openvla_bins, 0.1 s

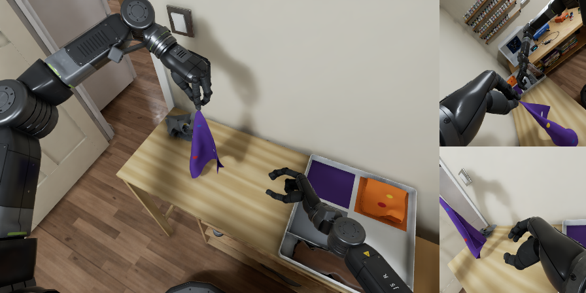R 152 109 692, -82 -1 58, 31 -85 43, 33, tips 15 23 124, 24 71 125, 6 71 125, -10 40 66, -22 40 59. L -50 -107 591, 26 67 69, -79 -26 56, 0, tips 12 -40 125, 24 -48 125, 6 -48 125, -10 -43 56, -22 -42 51. Base. Camera 1613, -5 -58 -81

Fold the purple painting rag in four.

125 128 127 129 131 135 86 128 129 128 128 128 128 128 127 128 128 128 128 128 128 128 128 128 128 128 128 128 0 128 128 128 128 128 128 128 128 128 128 128 128 128 128 128 128 128 128
